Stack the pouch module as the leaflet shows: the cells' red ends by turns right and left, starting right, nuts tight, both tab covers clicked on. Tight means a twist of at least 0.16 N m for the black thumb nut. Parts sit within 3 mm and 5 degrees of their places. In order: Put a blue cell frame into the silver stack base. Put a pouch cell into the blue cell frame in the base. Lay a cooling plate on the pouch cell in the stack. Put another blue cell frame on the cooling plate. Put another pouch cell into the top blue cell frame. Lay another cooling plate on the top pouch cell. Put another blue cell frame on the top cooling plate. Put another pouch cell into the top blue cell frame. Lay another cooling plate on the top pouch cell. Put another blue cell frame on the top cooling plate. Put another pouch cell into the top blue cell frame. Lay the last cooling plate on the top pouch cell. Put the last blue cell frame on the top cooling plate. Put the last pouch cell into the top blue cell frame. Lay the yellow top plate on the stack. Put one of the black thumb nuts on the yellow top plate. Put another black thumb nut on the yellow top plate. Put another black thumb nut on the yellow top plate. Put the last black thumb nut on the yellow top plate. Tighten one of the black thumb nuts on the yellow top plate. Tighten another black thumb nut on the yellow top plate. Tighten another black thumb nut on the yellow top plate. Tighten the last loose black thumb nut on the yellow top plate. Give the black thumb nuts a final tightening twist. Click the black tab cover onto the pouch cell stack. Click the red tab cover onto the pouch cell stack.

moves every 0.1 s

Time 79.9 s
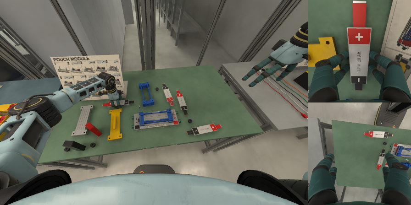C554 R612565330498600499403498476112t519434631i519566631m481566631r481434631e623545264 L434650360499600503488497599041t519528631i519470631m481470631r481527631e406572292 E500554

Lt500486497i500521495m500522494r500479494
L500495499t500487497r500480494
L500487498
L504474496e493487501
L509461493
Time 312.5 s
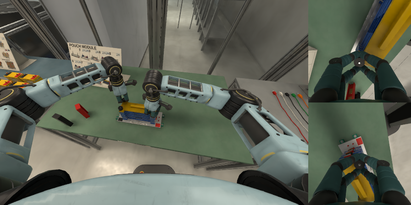C554 R502615321499600498441498419000t519495631i519506631m481506631r481498629e573572301 L458619343501600497517497401000t519504630i519494631m481496630r481507631e400561291 E500554

R502499498500578500500e496517494 L501500498500579500500
R501499498500565500500t499509495i500486492m500484491r500511494 L502500499500565500500t500492496i500515492m500512493r500485492
R501500498500541500500t499502498i500494496m500493495r500502498 L503500499500541500500t500499498i500506496m500503497r500494496
Rt500494500i500504499m500503498r500492501 L503500499500520500500t500507500i500496499m500494500r500504499
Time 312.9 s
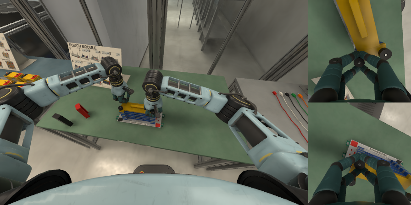C554 R501615319498600499402498481000t519495631i519506631m481508632r481497630e572577299 L457619342499600498445497416000t519505630i519494631m481496629r481507631e400560291 E500554

Rt500491500i500508500m500506499r500489501 Lt499509501i500492500m500490501r500507500
R502500499500502500500t500493501 Lm500491502r500506501
Rr500491502 Li500494501m500491502
Rr500493501 Lm500493502
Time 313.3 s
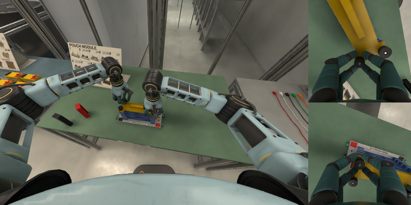C554 R501615319498600499401498487010t519487631i519513631m481513631r481488631e571577299 L457619342499600498440497420011t518514631i519487631m481488630r481513631e400560292 E500554

Rr500498501 Li500499500
Lm500499500
Rr500501500 Lm500501500
L500499499
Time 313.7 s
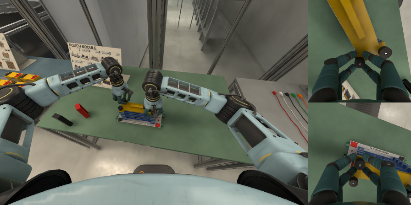C554 R501615319498600499401498487012t519486631i519514631m481514631r481485631e571577299 L457619342499600498440497420012t518514631i519486631m481485631r481514631e400560292 E500554

hold
Lm500501500
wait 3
R501499499500476500500 L500499499500475500500e501498501
R501499499500451500500 L500499499500451500500
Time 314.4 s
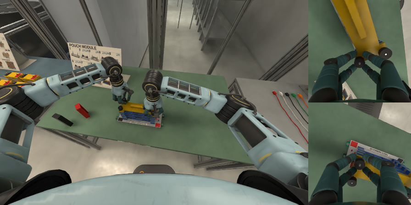C554 R501615319498600498403498474012t519486631i519514631m481514631r481485631e571577299 L457619342499600497451497413012t518514631i519486631m481486631r481514631e400560292 E500554

R501500499500432500500 L499499499500432500500
R501500499500426500500 L499500499500425500500
R501499499500424500500 L500499499500423500500
R501499498500423501500 L501499499500422500500
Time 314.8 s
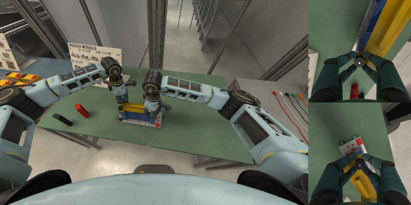C554 R502616321500600498453498412012t519486631i519514631m481514631r481485631e572572301 L457620343501600497531497405012t518514631i519486631m481486631r481514631e400560291 E500554

R501499498500423500500 L501499498500422500500
R501499498500423500500 L501499498500422501500
R500499499500423500500 L501499499500422501500
R500499499500422500500 L501499499500422501500
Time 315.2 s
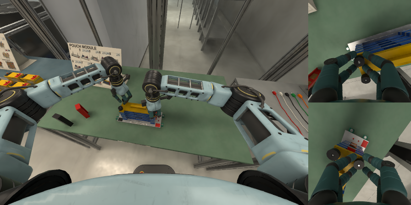C554 R501616323502600498538498407012t519486631i519514631m481514631r481485631e573568302 L457619344503600499593497464012t518514631i519486631m481486631r481514631e400562291 E500554

R500499499500422500500 L501499499501422500500
R501499499500422500500 L501500499501422500500
R501499499500423500500 L500500499501422500500
R501500499500423500500 L500500499500422500500e501503500
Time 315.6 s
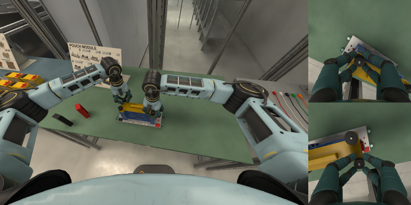C554 R498615324503600500595497470012t519486631i519514631m481514631r481485631e573565303 L456620345502600502587497549012t518514631i519486631m481486631r481514631e400564291 E500554

R501500499500423501500 L500500498500422500500
R500500499500423501500 L500499499500422500500
R501499499500423500500 L501499498500422500500
R501499499500423500500 L501499498499422500500
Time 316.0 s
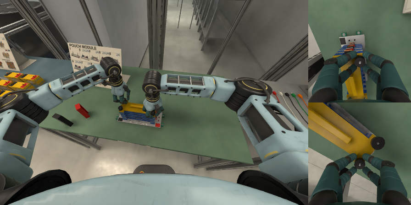C554 R496616322502600502584497554012t519486631i519514631m481514631r481485631e573562304 L455620344500600503518497598012t518514631i519486631m481486631r481514631e400565290 E500554

R501499499500422500500 L501499498499422500500
R501499499500422500500 L501499499500422500500
R501500499500422500500 L501499499500422501500
R502500499500423500500 L501499499500422501500
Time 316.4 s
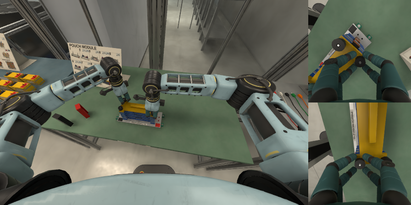C554 R496616320500600503512497599012t519486631i519514631m481514631r481485631e574559304 L455619343498600502435497576012t518514631i519486631m481486631r481514631e401567290 E500554

R501500499500423500500 L501499499500422500500
R501500499500423500500t500506500i500496500m500495500r500505500 L501500499500422500500t500495500i500504500m500505500r500495500
R500500499500423500500 L501500499500422500500
R500499499500427500500t500506500i500496500r500505500 L501500499500426500500t500495500m500505500r500495500e503504501
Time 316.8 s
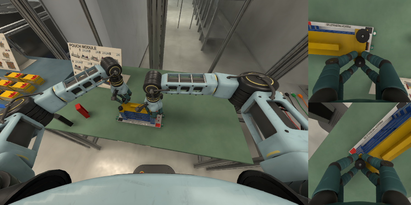C554 R498616318498600502432497573004t519491631i519511631m481510631r481489631e574557304 L456619342497600499400497499005t518510631i519489631m481490631r481510631e401570290 E500554

R501499499500447500500t500505500i500495500m500495500r500506500 L501500499500446500500t500495500i500504500m500505500r500499500
R501499498500470500500m500495500r500505500 Lt500495500i500504500m500505500r500501500
Ri500495500r500505500 Lm500500499
Rt500503499i500498499m500498499r500503499 Li500504501m500498500
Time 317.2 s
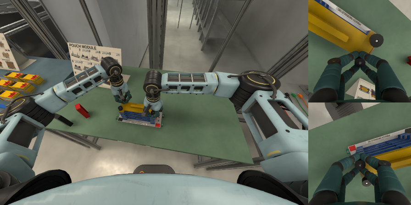C554 R500615318497600501411497545000t519494632i519508632m481508632r481493632e574556304 L456619342498600498407497463000t518506631i519491631m481492631r481510631e402570290 E500554

Rt500507497i500491496m500491496r500509496 Li500501500m500502500r500499500
Rt500511495i500486493m500485493r500515492 Lt500496498i500506497m500508497r500493497
Rt500512494i500482491m500482491r500518491 Lt500494497i500508496m500511496r500491497
R500500499500513500500t500506497i500490496m500490496r500509496 L500499498500513500500r500492497
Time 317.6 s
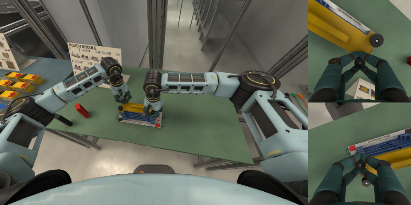C554 R500615318497600500411497545000t519496631i519507631m481507631r481496631e574556304 L456619342498600498407497464000t518505631i519493631m481495631r481507630e402570289 E500554

R500499499500536500500t500507496i500489495m500489495r500510495 L501499498500536500500t500493497i500509496m500510496r500492497
R500499498500558500500t500508496i500488494m500488494r500511494 L501499498500558500500t500492497i500510495m500511495r500490496
R501499498500571500500t500510496i500487494m500487494r500512494 L502499498500571500500t500492496i500512494m500511495r500490495
R501499498500575500500t500511495i500486493m500485493r500514493 L502499498500577500500t500491495i500514493m500511494r500488494
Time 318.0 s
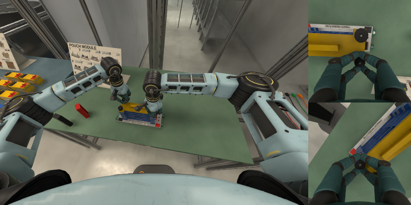C554 R498615318498600502453498588000t519496631i519507631m481507631r481495631e574557304 L455620342497600500403497524000t518504631i519493631m481498630r481507630e401569290 E500554

R501499499500577500500t500512494i500484492m500483491r500515491 L501498498500578500500t500490495i500516492m500513493r500486493
R501500499500577500500i500483491r500516491 L501498498500579500500t500489495m500514492r500484492
R501500499501578500500 L501498498500578500500
R501499498501578500500 L501498498500578500500r500484492
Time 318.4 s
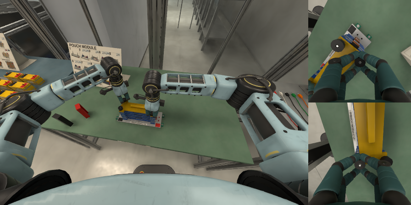C554 R496616320500600502538498593000t519496631i519507631m481507631r481496631e574559304 L455619343499600502457498590000t518504631i519493631m481497630r481508631e401567290 E500554

R501499499501578500500e499511498 L501498498500578500500
R501499499500577500500 L501499499500578500500
R501500498500577500500 L501499499500578500500
R501500498500577500500 L501499499500578500500
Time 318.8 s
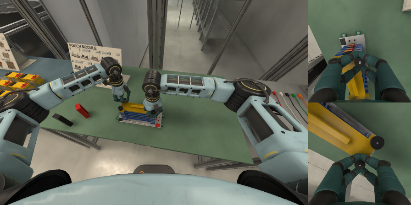C554 R497616323502600501595498531000t519496631i519507631m481507631r481496631e573563303 L455620344501600502543498590000t519503631i519493631m481497630r481508631e401565290 E500554

R501500498501578500500 L501499499500579500500
R502499499501578500500t499511494 L501499499500579500500
R502499498500578500500 L501499499500578499500
R502499498500577500500t499512494 L501499498500578499500
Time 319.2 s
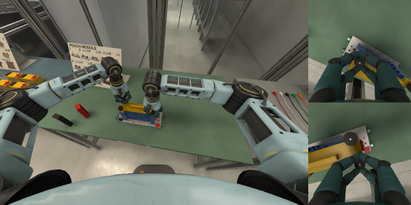C554 R499616324502600499584498446000t519496631i519507631m481507631r481496631e573565303 L456620345502600500597498524000t518503631i519493631m481497630r481508631e401563291 E500554

R502499498500577500500 L501499498500578499500
R502499498500577500500 L502499498501578500500
R502499498500578500500 L502499498501578500500
R502499498500578500500 L502498498500578500500
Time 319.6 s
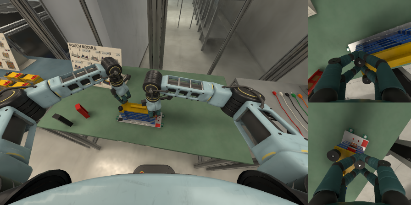C554 R502616323501600498513497401000t519496631i519507631m481507631r481496631e573569302 L457620344502600499580498441000t518503631i519493631m481497630r481508631e400562291 E500554

R501499498500578500500 L501499498500579500500
R501500499500577500500 L501499498500579500500
R501499499500577500500 L501498498500578500500
R501499499500577500500t500511494 L501498498500578500500
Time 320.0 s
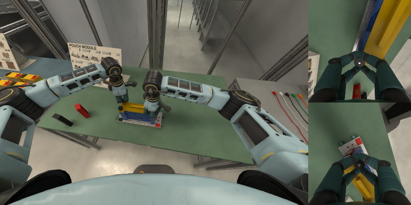C554 R502616320499600498432498426000t519496631i519507631m481507631r481496631e573572300 L458620343500600498505498400000t518503631i519492631m481497630r481508631e400561291 E500554

R501499499500578500500 L501499498500578500500
R502499498500565500500t500509495i500485493m500485492r500513493 L501499499500565500500t500492495i500515492m500512493r500485492
R502500498500541500500t500501498i500494497m500494496r500504497 L501499499500542500500t500499498i500507496m500503497r500493496
R502500498500520500500t500493500i500504500m500504500r500494500 Lt500508500i500497499m500493500r500503499
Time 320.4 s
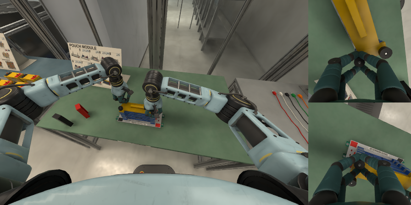C554 R501616319498600499401498484000t519495631i519507631m481508631r481495630e572576299 L457620342499600498442498419000t519505630i519492630m481496630r481508630e400560291 E500554

Rt500490500i500507500m500507500r500490500 Lt500510501i500493500m500490501r500506500
Rr500491501 Li500494501r500506501
Rr500492501 Lt500505501m500492502
Lm500496501
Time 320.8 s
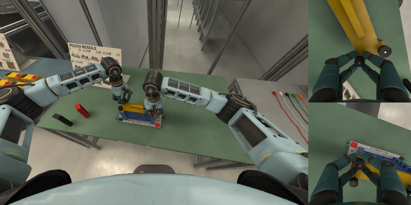C554 R501616319498600499401498487011t519486631i519513631m481514631r481486631e572577299 L457620342499600498439498420011t519514631i519487631m481486631r481513631e400560291 E500554

Rr500499500 Lm500499500
hold
hold
R501499499500475500500 L501500498500476500500
R501499499500451500500 L501500498500451500500
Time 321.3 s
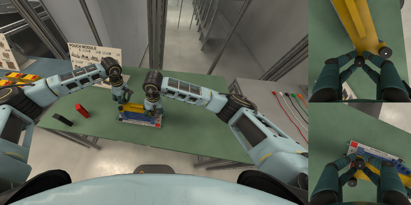C554 R502616319498600498403498475012t519486631i519514631m481514631r481486631e572576299 L457620342499600498450497414011t519514631i519486631m481486631r481514631e400560291 E500554

R501499499500432500500 L501500498500432500500
R500500499500426500500 L501499499500425500500e502500502
R500499499500423500500 L501499499500423500500
R500499499500423500500 L501499499500422500500
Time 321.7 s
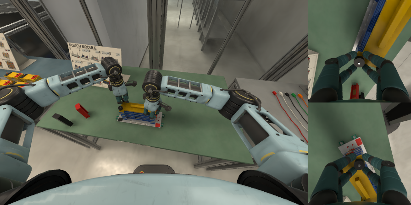C554 R502615321500600497454498411012t519486631i519514631m481514631r481486631e572572301 L458619343501600497530497405012t519514631i519486631m481486631r481514631e400560291 E500554

R501499499500423500500 L501499499500422500500
R501499499500423500500 L501500499500422500500
R501499499500422500500 L500500498500422500500
R501499499500422501500 L500500498500421500500
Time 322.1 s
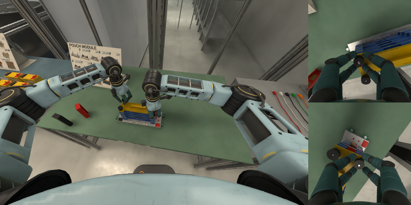C554 R501615323502600498538498408012t519486631i519514631m481514631r481486631e573568302 L457619344503600499593497463012t519514631i519486631m481486631r481514631e400561291 E500554

R501500499500422500500 L500499499500421501500
R501500499500423500500 L501499499500422501500
R500500499500423500500 L501499499500422501500
R501499499500423500500 L501500498500422500500
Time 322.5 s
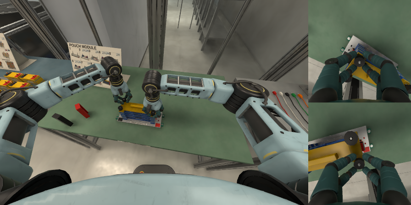C554 R498615324503600500595497470012t519486631i519514631m481514631r481486631e573564303 L456619345502600501587498549012t519514631i519486631m481486631r481514631e400563291 E500554

R501499499500423501500 L501499498500422500500
R501499499500422500500 L501499498500422500500
R501499499500422500500 L501499499500422501500
R500499499500422500500 L501499499500422501500
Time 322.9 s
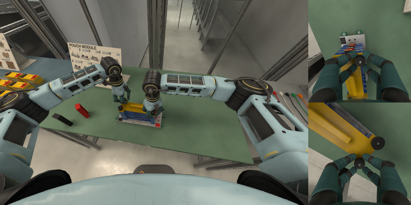C554 R496615322502600502584497554012t519486631i519514631m481514631r481486631e573561304 L455619344500600502518498598012t519514631i519486631m481486631r481514631e400565291 E500554

R500499499500423500500 L501500499500422500500
R500500499500423500500 L501500498500422500500
R501500499500423500500 L500500498500422500500
R501500499500422500500 L500499498500422500500
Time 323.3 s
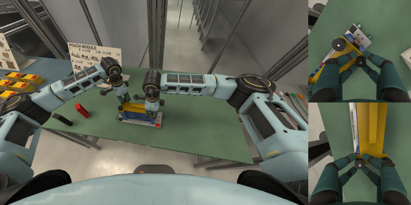C554 R496615320500600503512497599012t519486631i519514631m481514631r481486631e573559304 L455619342498600502435498576012t519514631i519486631m481486631r481514631e401567290 E500554

R501499499499422500500 L500499499500422500500
R501499499499422500500t500504500i500496500m500495500r500504500 L501499499500422500500t500494500i500505500m500505500r500495500
R501499499500423500500 L501499499500422500500e503505500
R501500499500427500500t500504500i500496500m500495500r500504500 L501499499500426500500t500494500i500505500r500495500
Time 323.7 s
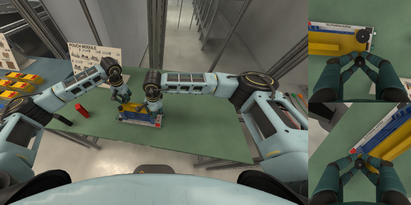C554 R498615318498600501432498573006t519489631i519511631m481510631r481489631e574557304 L456619342498600500400498499003t519509631i519490631m481490631r481510631e401570289 E500554

R501500499500447500500t500504500i500496500m500495500r500504500 L501500499500446500500t500494500i500505500m500505500
R500500498500470500500t500504500i500496500m500495500r500504500 Li500505500m500502500r500501500
R500499498t500504500i500496500m500495500r500504500 L500499498500488500500t500497498i500504498m500504498r500496498
Rt500504500i500495500m500499500r500505500 Lt500492496i500512495m500511495r500488495
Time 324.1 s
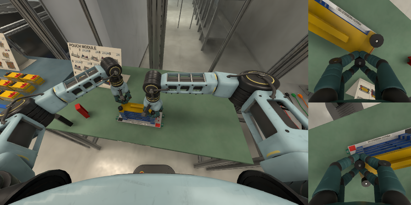C554 R499616318498600500410498544000t519493631i519507631m481506632r481492631e574556304 L456620342498600499407498463000t519506631i519493631m481492631r481508631e402571289 E500554

Rt500501499i500497498m500496498r500504498 Lt500488494i500517491m500517492r500482492
Rt500507497i500489495m500488494r500511495 Li500518491m500517492r500482492
R501499499500513500500m500488495 L501499498500513500500i500517491
R501499498500537500500t500505498i500492497m500491496r500508497 L501499498500537500500r500486493
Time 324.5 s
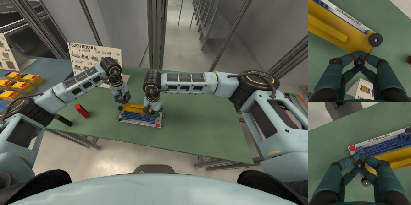C555 R499616318498600500413498550000t519494631i519506631m481506631r481494631e574556304 L456620341498600499405498469000t519504631i519494631m481497629r481504630e402570289 E500554

R502499498500558500500 L501499498500559500500
R501500498500571500500t500506498i500491496m500489495r500509496 L501499498500572500500
R501500498500575500500t500507497i500489495m500487494r500511495 L501499498500577500500
R501499498500577500500t500508496i500487494m500486493r500513494 L501499498500578500500
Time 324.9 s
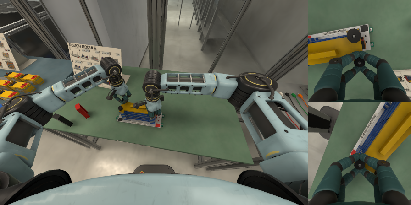C554 R497616318499600502473498596000t519494631i519506631m481506631r481494631e573557304 L455620342498600501410498544000t519504631i519494631m481497629r481505631e401569289 E500554

R501499498501577500500t500509496i500486493m500484492r500514493 L501499498500579500500
R502499498501578500500t500510495i500484492m500482491r500515492 L501499498500579500500r500484491
R501500498501578500500i500484491r500516491e500511498 L501499498500579500500
R501500498500578500500 L501499499501579500500
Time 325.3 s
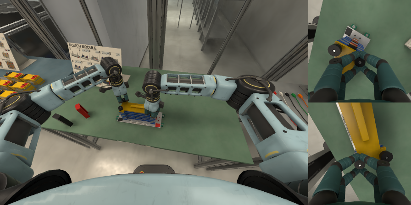C554 R496616321501600502557498582000t519494630i519505631m481505631r481495631e574560304 L455620343499600502477498597000t519504631i519494631m481497629r481507631e401567290 E500554

R500500499500578500500 L501499499501579500500
R501500499500577500500 L501500499501579500500
R501499499501577500500 L501500499500579500500
R501499499501577500500 L501499499500578500500
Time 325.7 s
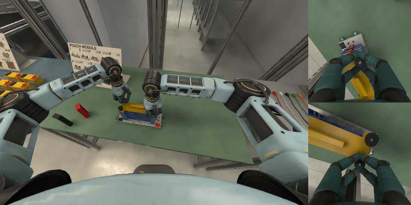C554 R497616323502600501600498510000t519494630i519505630m481506631r481495631e573563303 L455620345501600502562498579000t519504631i519494631m481497629r481507632e401565291 E500554

R502499498500578500500 L502499498500578500500
R502500498500578500500 L502499499500578500500
R502500498500578500500i500484492 L502499498500579500500
R502500498500578500500 L502499498500579500500
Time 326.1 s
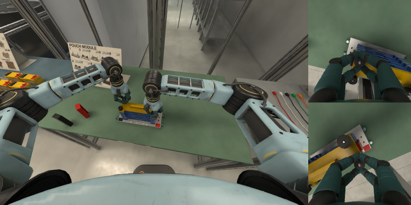C554 R500616324502600499571498429000t519494630i519505630m481505631r481495631e574566302 L457620345502600500600498502000t519504631i519494631m481497629r481507631e401563291 E500554

R502500498500578500500 L502499498500578500500
R501499498500577500500 L502499498500578500500
R501499499500577500500 L502499498500578499500
R501499499500577500500 L501499498500578499500
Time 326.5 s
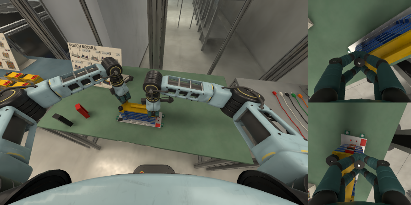C554 R502616322500600497491498400000t519494630i519505631m481505631r481495631e573569301 L458620344502600498565497424000t519504631i519493631m481497629r481507631e401562291 E500554

R501499499500578500500 L501499498500578500500
R501499498500578500500 L501499498500578500500
R501499498500578500500 L501499498500579500500
R502499498500578500500 L501499498500579500500
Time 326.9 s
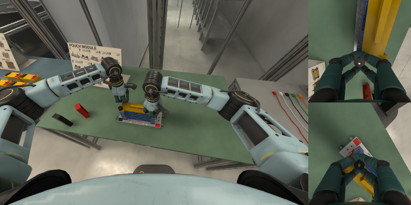C554 R502616319498600498418498443000t519494630i519505631m481505631r481495631e573573300 L457620342500600497483497402000t519504631i519493631m481497629r481507631e400561291 E500554

R502500499500564500500t499509496i500486493m500484492r500514493 L501499498500565500500t500491495i500515492m500511494r500484491
R502500499500541500500t499502498i500495497m500494496r500505497 L501499499500542500500t500499498i500507496m500502498r500493496
Rt499495500i500505500m500504499r500495500 Lt500507500i500496499m500493501r500503499
R501500498500507500500t500492501i500509501m500508500r500491501 Lt500509501i500493500m500490502r500507500
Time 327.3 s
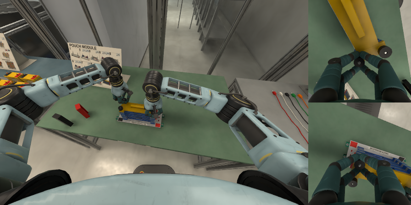C554 R501616319498600499401498486000t518491630i519507630m481508631r481493630e572576299 L457620342499600498440497420000t519508630i519492630m481494629r481509631e400560291 E500554

Ri500508501r500492501
Ri500506501m500506501r500493501 Li500495501m500492502
Rm500503500r500497500 L501500499
Rm500501500r500499500 Lt500501500m500498500
hold
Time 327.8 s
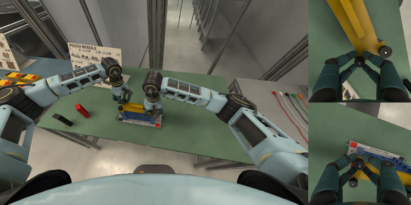C554 R501616319498600499401498487012t519486631i519514632m481514631r481485631e572576299 L457620342499600498439497421011t519514631i519486631m481485631r481514631e400560291 E500554

Lm500501500
Lm500501500
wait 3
R501499500500476500500 L501499499500475500500e501499501
R501499500500451500500 L500499498500451500500
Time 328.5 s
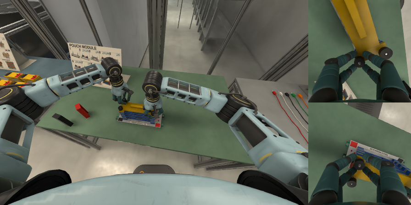C554 R501616319498600499403498475012t519486631i519514632m481514631r481485631e572576299 L457620342499600497450497413012t519514631i519486631m481486631r481514631e400560291 E500554

R501499500500432500500 L501499499500432500500
R501500499500425500500 L501500499500425500500
R501499499500424500500 L501500499500423500500
R501499499500423500500 L500500499500422500500
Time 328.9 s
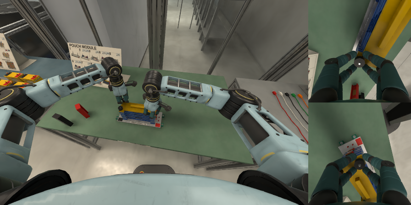C554 R502616321500600497453498412012t519486631i519514632m481514631r481485631e572572301 L458620343501600497530497405012t519514631i519486631m481486631r481514631e400561291 E500554

R501499499500423500500 L500499498500422500500
R501499499500422500500 L501499498500422501500
R501500498500422500500 L501499498500422501500
R501500499500423500500 L501499498500422501500e501503500
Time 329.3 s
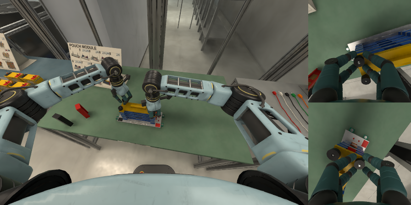C554 R501616323502600498538497408012t519486631i519514632m481514631r481485631e573568302 L457620344502600499593497463012t519514631i519486631m481486631r481514631e400562291 E500554

R501500499500423500500 L501499498500422500500
R501499499500423500500 L501499499501422500500
R501499498500422500500 L501500499500422500500
R501499499500422501500 L500500499500421500500
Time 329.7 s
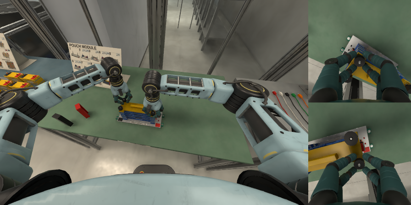C554 R498616324503600500595497470012t519486631i519514632m481514631r481485631e573564303 L456620345502600501588497548012t519514631i519486631m481486631r481514631e400563291 E500554

R501499499500422501500 L500500499500421500500
R501499499500423500500 L500500499500422501500
R500499498500423500500 L500499499500422501500
R500500499500423500500 L501499498500422500500
